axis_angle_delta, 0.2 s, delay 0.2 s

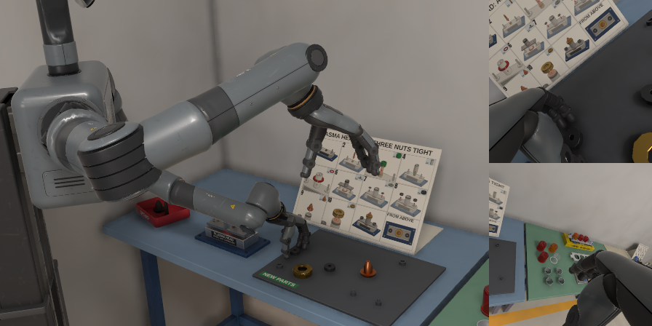R 543 -269 439, 0 0 -100, 100 0 0, 96, tips 17 -13 122, 29 106 123, 6 107 125, -18 107 121. L 561 196 17, 0 0 -100, -77 -64 0, 52, tips 17 -12 123, 27 -81 125, 6 -80 124, -13 -41 66. Camera 230 -1270 853, 13 93 -35, 98 -16 -7

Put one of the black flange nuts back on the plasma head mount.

right position: 0.0 0.0 0.0; rotation: 0.04 0.08 1.00 0.1
left position: 0.0 0.0 0.0; gripper: 2.5; thumb: 0.0 -1.4 0.0; index: -0.1 1.5 0.0; middle: 0.0 1.4 0.0; ring: 0.0 0.0 -0.1
